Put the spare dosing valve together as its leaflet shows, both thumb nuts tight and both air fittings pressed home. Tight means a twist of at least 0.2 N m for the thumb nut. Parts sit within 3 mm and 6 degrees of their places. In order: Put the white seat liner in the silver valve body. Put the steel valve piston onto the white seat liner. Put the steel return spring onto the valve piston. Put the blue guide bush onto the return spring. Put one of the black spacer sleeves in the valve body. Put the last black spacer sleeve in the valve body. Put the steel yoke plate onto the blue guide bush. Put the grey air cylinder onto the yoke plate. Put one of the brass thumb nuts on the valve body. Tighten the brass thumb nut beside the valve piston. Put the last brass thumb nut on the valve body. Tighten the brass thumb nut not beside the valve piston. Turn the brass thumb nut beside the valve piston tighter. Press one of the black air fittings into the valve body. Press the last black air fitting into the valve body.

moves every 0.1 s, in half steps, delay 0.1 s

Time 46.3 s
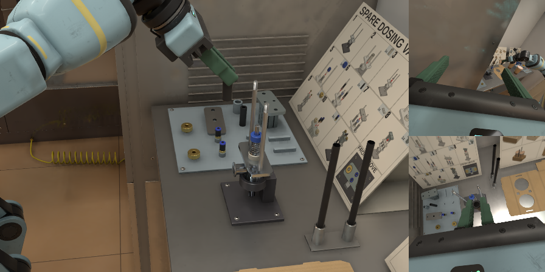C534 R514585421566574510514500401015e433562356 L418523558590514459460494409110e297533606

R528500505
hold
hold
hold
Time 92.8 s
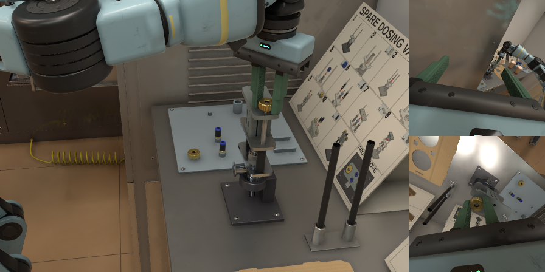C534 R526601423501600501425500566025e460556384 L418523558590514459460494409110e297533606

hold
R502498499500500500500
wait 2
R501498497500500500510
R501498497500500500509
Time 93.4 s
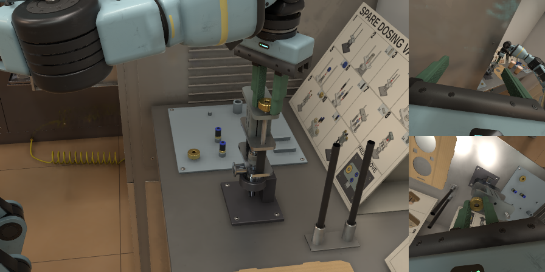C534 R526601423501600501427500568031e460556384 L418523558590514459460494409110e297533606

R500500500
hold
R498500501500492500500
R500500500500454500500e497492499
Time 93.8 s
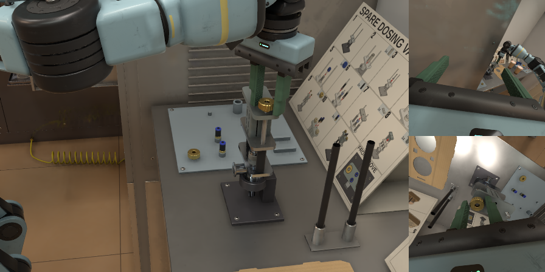C534 R526601423501600501425500566034e460556384 L418523558590514459460494409110e297533606

R500500500500412500500
R500500500500392500500
R500502500500390500500
R500500500502390499500
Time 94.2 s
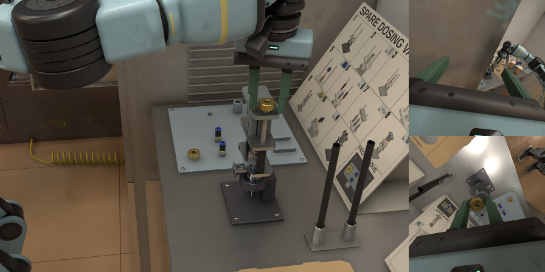C534 R526601423500600501400500500034e460556384 L418523558590514459460494409110e297533606

R500498500503388501500
R500500500501388502500
R498500501500388500500
R500500500502388499500e500496500
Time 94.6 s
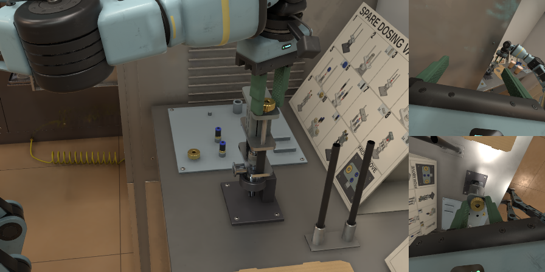C534 R526601423499600501434500425034e460557385 L418523558590514459460494409110e297533606

R500500500502390499500
R500500500500388500500
R500500500500388500500
R500500500502390499500
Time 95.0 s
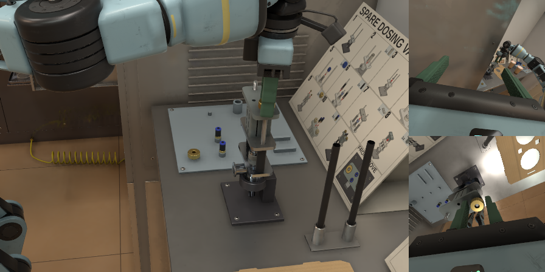C534 R526601423499600500511500401034e460557385 L418523558590514459460494409110e297533606

R500500500502388499500
R499500498500390500500
R500500500500390500500e501494502
R500500500501388502500
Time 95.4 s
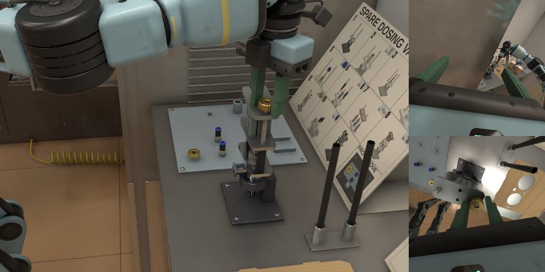C534 R526601423499600499581500441034e460557385 L418523558590514459460494409110e297533606

R500498500501388502500
R500502500500390500500
R500500500502388499500
R500500500503388501500
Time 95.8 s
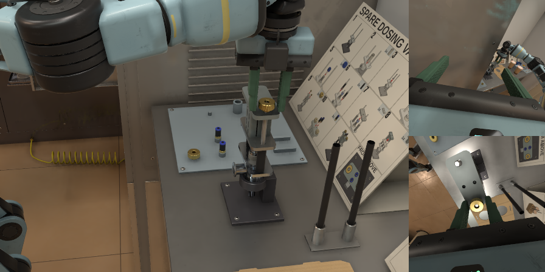C534 R526601423500600499598500520034e460557385 L418523558590514459460494409110e297533606

R500500500501390502500
R500500500500390500500e499496498
R500500500500390500500
R500500500500388500500
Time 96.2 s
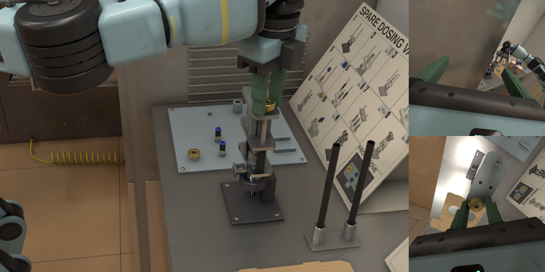C534 R526601423501600499551501586034e460557384 L418523558590514459460494409110e298533606

R501500502503388501500
R501500502503388501500
R500500500500398500500
R500502500500436500500
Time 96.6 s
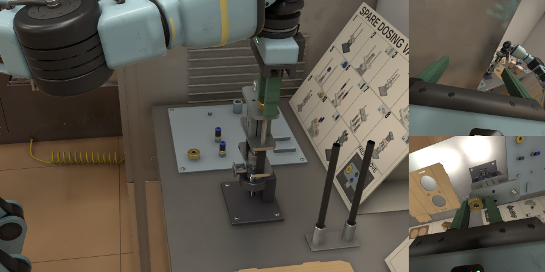C534 R526601423501600500473500596034e460558384 L418523558590514459460494409110e297533606

R500500500500476500500
hold
hold
R500500500500502500466
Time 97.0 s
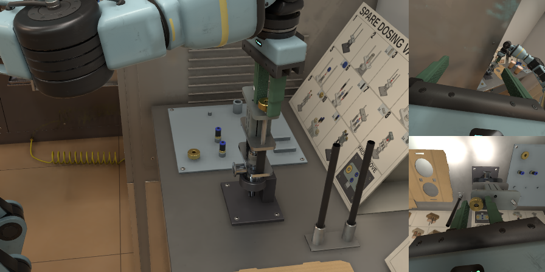C534 R526601423501600500462500593034e460558384 L418523558590514459460494409110e297533606

hold
hold
hold
R500500500500506500500
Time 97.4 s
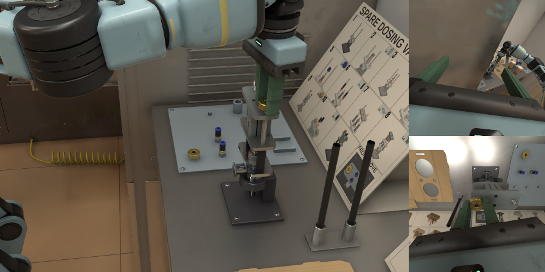C534 R526601423501600500463500593025e460558384 L418523558590514459460494409110e297533606

R500500500500546500500e500492500
R500500500500588500500
R500500500500606500500
R500500500498610501500
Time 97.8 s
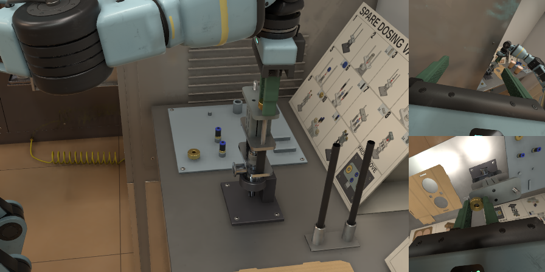C534 R526601423501600500516500599025e460557384 L418523558590514459460494409110e298533606

R499500503498610501500
R499500503497612499500
R499500503497612499500
R499500503500612500500e501494502
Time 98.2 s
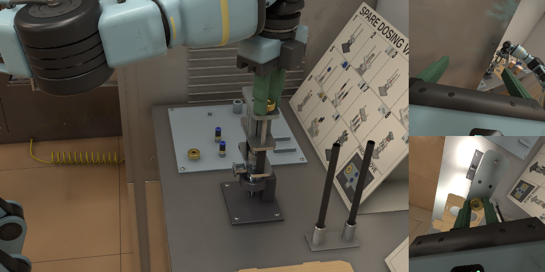C534 R526601422500600499584500554025e460557385 L418523558590514459460494409110e298533606

R499500503500610500500
R501500502500610500500
R501500502500612500500
R501500502498612501500
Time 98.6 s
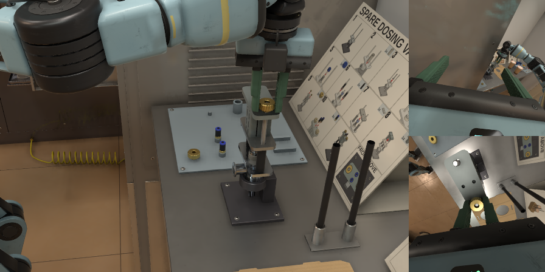C534 R526601422499600499597500475025e460557385 L418523558590514459460494409110e297533606

R501500502498610501500
R502500504499612498500
R502500504499612498500e500494500
R501500502500612500500
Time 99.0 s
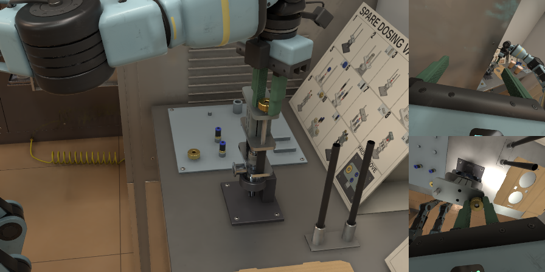C534 R526601423499600500546500411025e460557385 L418523558590514459460494409110e297533606

R501500502500610500500
R501500502499610498500
R503500501497610499500
R503500501498612501500
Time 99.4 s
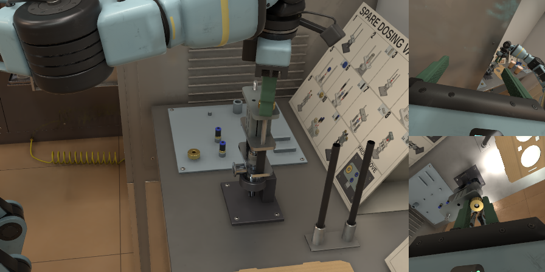C534 R526601423499600501466500406025e460557385 L418523558590514459460494409110e297533606

R503500501498612501500e501496502
R503500501497612499500
R503500501497610499500
R503500501499610498500
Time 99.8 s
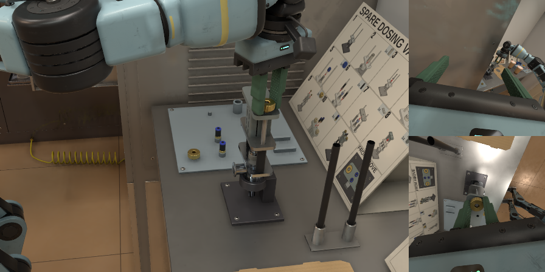C534 R526602423500600501408500462025e460557384 L418523558590514459460494409110e298533606

R503500501500612500500e500496500
R503500501498610501500
R501500502497612499500
R501500502499606498500
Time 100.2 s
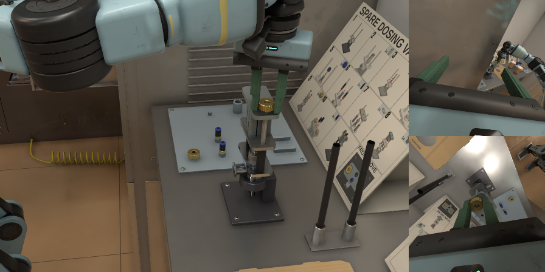C534 R526602423501600500410500543025e460556384 L418523558590514459460494409110e297533606

R501500502500566500500
hold
hold
hold
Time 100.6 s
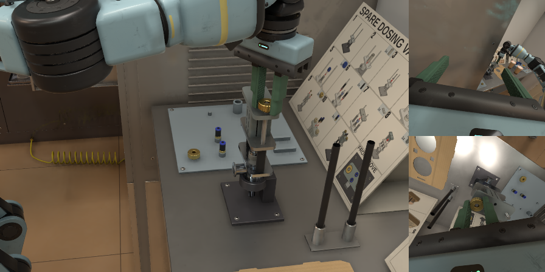C534 R526602423501600500426500568025e460556384 L418523558590514459460494409110e297533606

R501500502500500500510
R501500502500500500509
hold
hold
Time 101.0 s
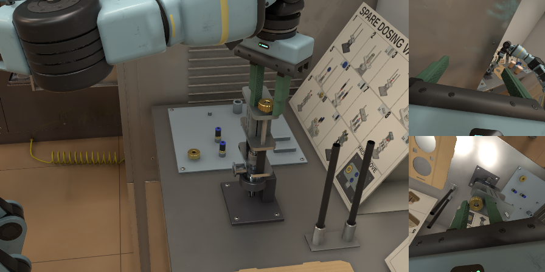C534 R526602423501600500426500568034e460556384 L418523558590514459460494409110e297533606

R499500498500474500500
R499500498502430499500
R500500500502400499500e499496498
R500500500500392500500
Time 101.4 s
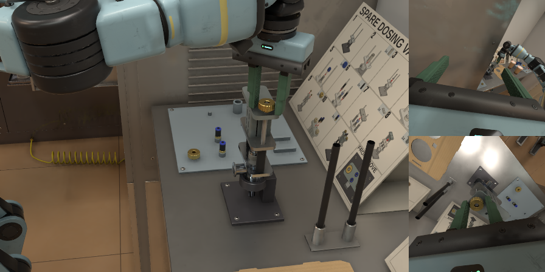C534 R526602423501600501404500529034e460556384 L418523558590514459460494409110e298533606

R500500500500390500500
R500500500500388500500
R500500500501388502500
R500500500501388502500
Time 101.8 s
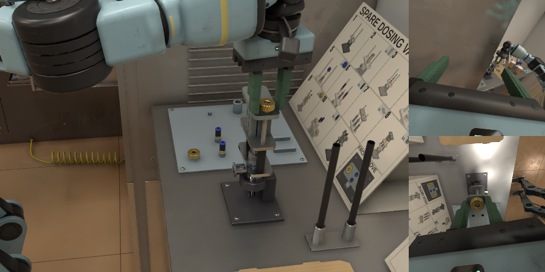C534 R526602423500600501414500449034e460557385 L418523558590514459460494409110e297533606

R500500500502388499500e500496500
R500500500502388499500
R500500500502390499500
R500502500500388500500
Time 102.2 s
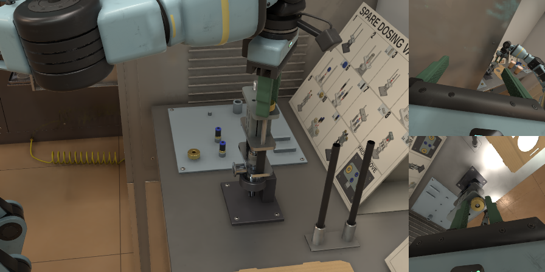C534 R526602423499600501479501402034e460556385 L418523558590514459460494409110e297533606

R500500500500388500500
R500500500500388500500
R499500498501390502500
R500500500501390502500e498492501
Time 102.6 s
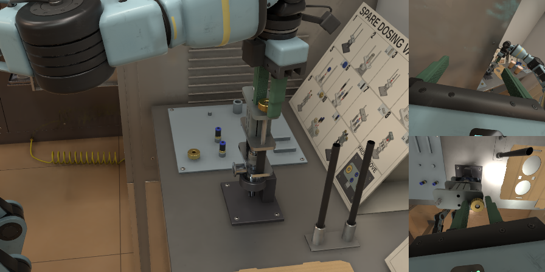C534 R526602423499600499559500419034e460557385 L418523558590514459460494409110e297533606

R500500500502388499500
R500498500502388499500
R499500498501390502500
R502500499501390502500
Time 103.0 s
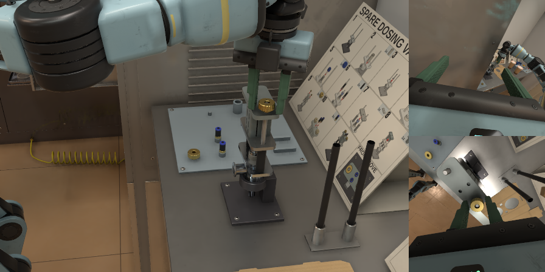C534 R526601423499600499599501490034e460557385 L418523558590514459460494409110e297533606

R503500501502390499500
R500500500502388499500
R500500500500388500500
R500500500500390500500
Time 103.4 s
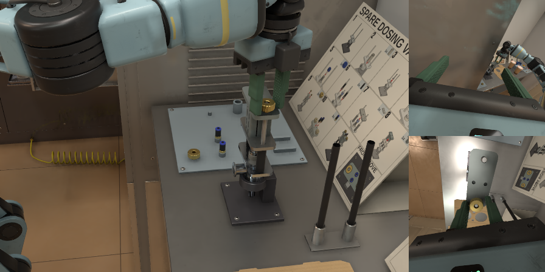C534 R526602423501600499574500567034e460557385 L418523558590514459460494409110e297533606

R500500500501390502500e500498500
R500502500501390502500
R501500502500388500500
R500500500502388499500
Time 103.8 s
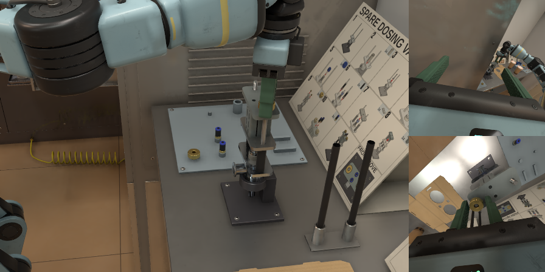C534 R526602423501600499501501600034e460558384 L418523558590514459460494409110e297533606

R500500500500414500500
R500500500500460500500
hold
hold
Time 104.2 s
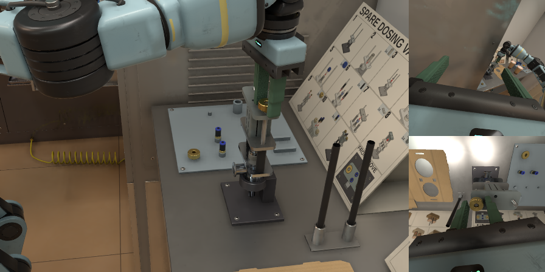C534 R526602423501600500462500593034e460558384 L418523558590514459460494409110e297533606

R500500500500500500466
hold
hold
hold
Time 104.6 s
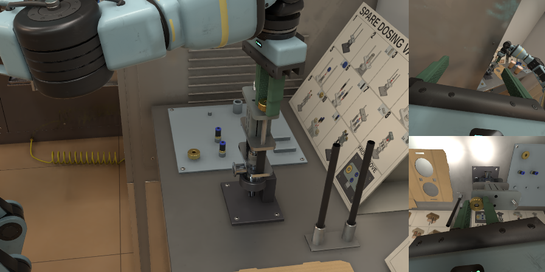C534 R526602423501600500462500593025e460558384 L418523558590514459460494409110e297533606

R500500500500508500500
R500500500500546500500e500492500
R500500500500588500500
R498500501500608500500
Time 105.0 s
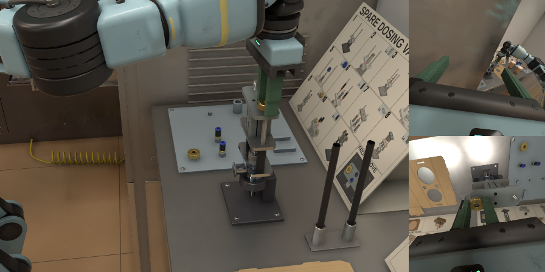C534 R526602423501600500495500600025e460557384 L418523558590514459460494409110e298533606

R498500501498610501500
R498500501498610501500
R499500503498610501500
R499500503498612501500
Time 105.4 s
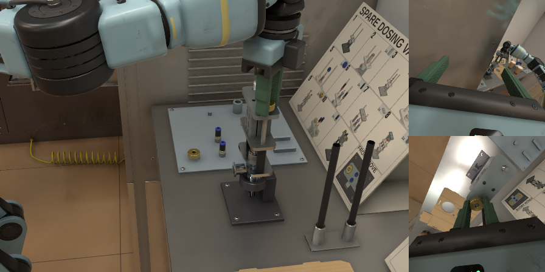C534 R526602422500600499570500571025e460557385 L418523558590514459460494409110e298533606

R499500503497612499500e502494504
R499500503497610499500
R499500503500610500500
R499500503500612500500
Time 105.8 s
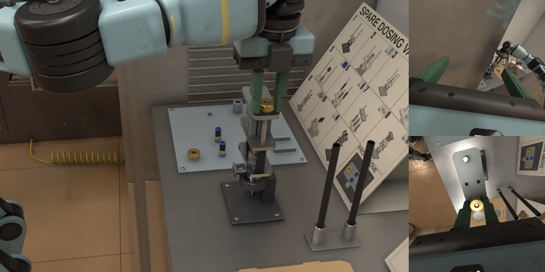C534 R526602422500600499600500496025e460557385 L418523558590514459460494409110e297533606

R501500502500612500500
R502500504500612500500
R502500504500610500500e501494502
R502500504499610498500
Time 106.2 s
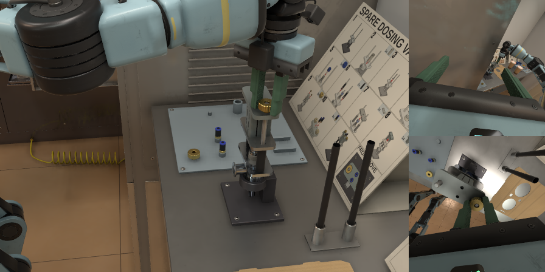C534 R526602422499600500564501423025e460557385 L418523558590514459460494409110e298533606

R501500502499612498500
R501500502500612500500
R501500502500612500500
R503500501497610499500
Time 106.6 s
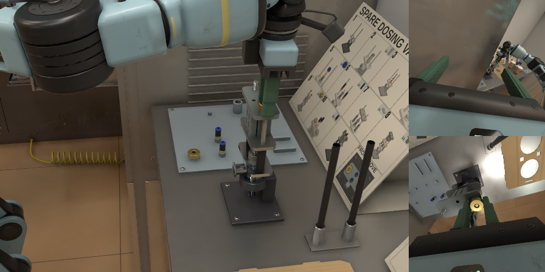C534 R526602423499600501486501401025e460557385 L418523558590514459460494409110e297533606

R503500501497612499500e497494499
R503500501497610499500
R503500501500612500500
R503500501500612500500
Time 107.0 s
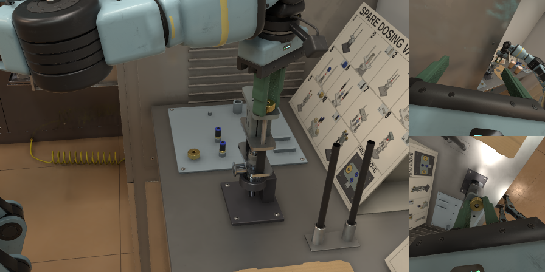C534 R526602423500600501417500444025e460556384 L418523558590514459460494409110e297533606

R503500501498612501500
R503500501497610499500
R501500502497610499500e500494500
R501500502500612500500
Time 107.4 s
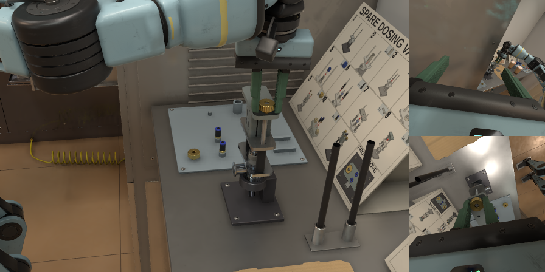C534 R526602423501600501403500523025e460556384 L418523558590514459460494409110e297533606

R501500502500604500500
R501500502500566500500
R501500502500524500500
hold
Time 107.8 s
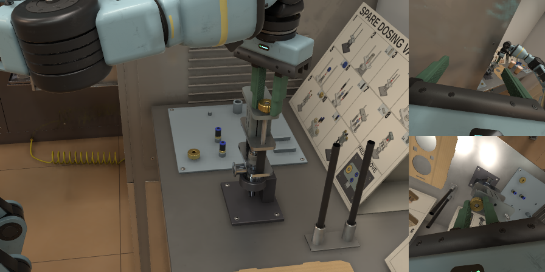C534 R526602423501600501426500567025e460556384 L418523558590514459460494409110e298533606

hold
R501500502500498500510
R501500502500498500509
hold
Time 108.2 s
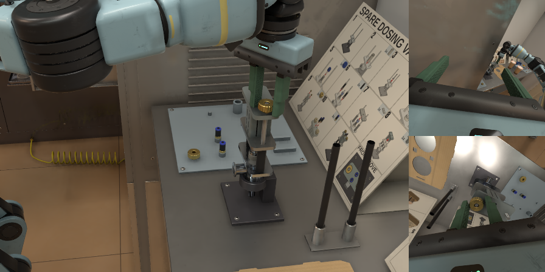C534 R526602423501600501426500567035e460556384 L418523558590514459460494409110e297533606

hold
R499500498500492500500
R499500498500454500500
R500500500500414500500
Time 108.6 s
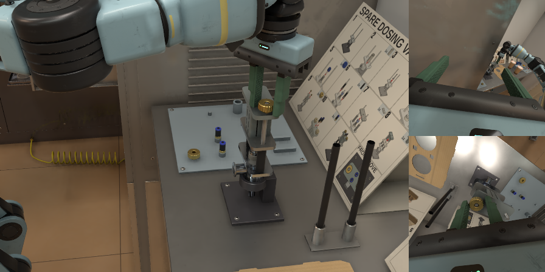C534 R526602423501600501417500556034e460556384 L418523558590514459460494409110e297533606

R500500500500392500500
R500500500500388500500e497496499
R500500500503390501500
R500500500503388501500
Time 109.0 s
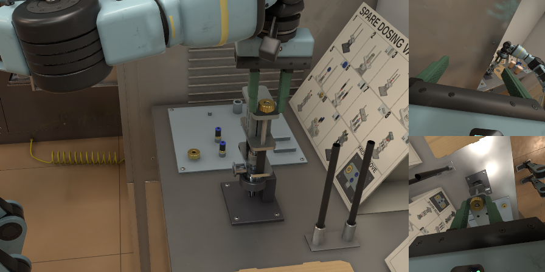C534 R526602423500600501403500478034e460556384 L418523558590514459460494409110e297533606

R500502500500388500500
R500500500500390500500
R500500500500390500500
R499500498502390499500
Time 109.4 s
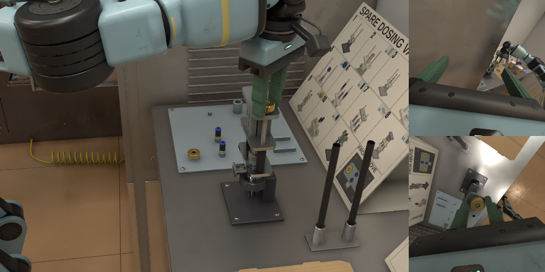C534 R526602423499600501451500413034e460557385 L418523558590514459460494409110e297533606

R500500500502388499500e500494500
R500500500500388500500
R500498500500390500500
R499502498501390502500
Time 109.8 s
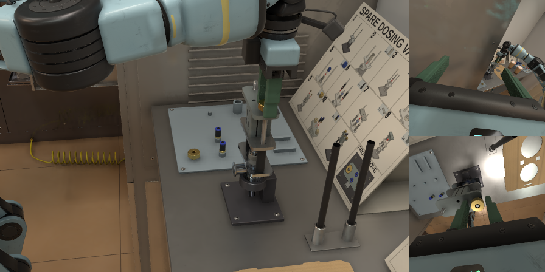C534 R526602423499600500532500405034e460556385 L418523558590514459460494409110e297533606

R502500499501388502500
R500500500502388499500
R500500500502388499500
R500500500500390500500
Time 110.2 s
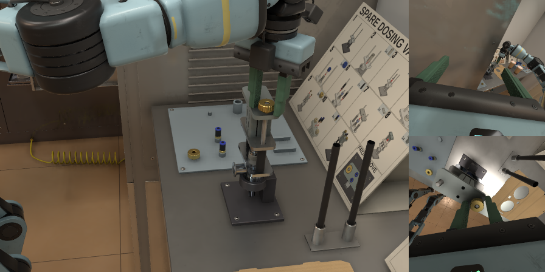C534 R526602423500600499592500460034e460557385 L418523558590514459460494409110e297533606

R500500500501390502500e501494502
R500500500501390502500
R500500500502388499500
R500500500502388499500
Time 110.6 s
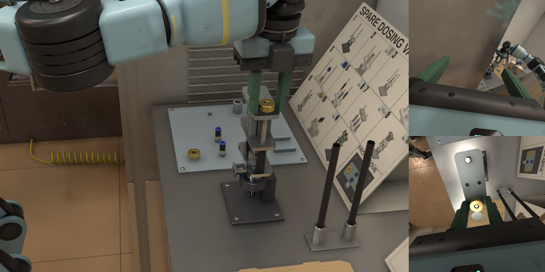C534 R526602423500600499591500541034e460557385 L418523558590514459460494409110e297533606

R500500500501388502500
R500500500501390502500
R501500502500390500500
R500500500500388500500e499496498
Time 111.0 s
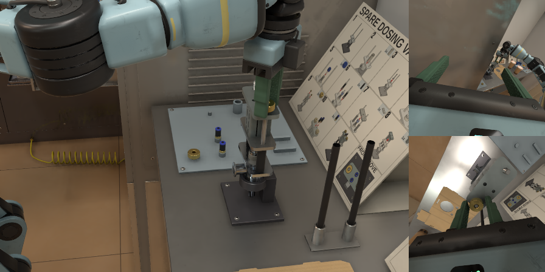C534 R526602423501600499532500595034e460558384 L418523558590514459460494409110e297533606

R500500500500388500500
R500500500502398499500
R500500500503434501500
R500500500501476502500
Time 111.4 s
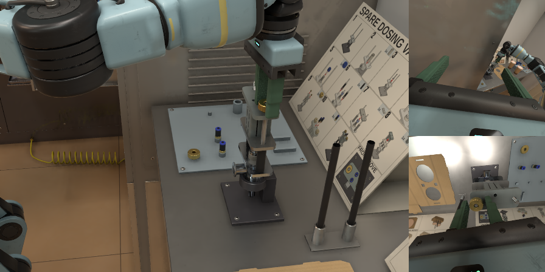C534 R526602423501600500463500593034e460558384 L418523558590514459460494409110e298533606

hold
hold
R500500500499502498466
hold
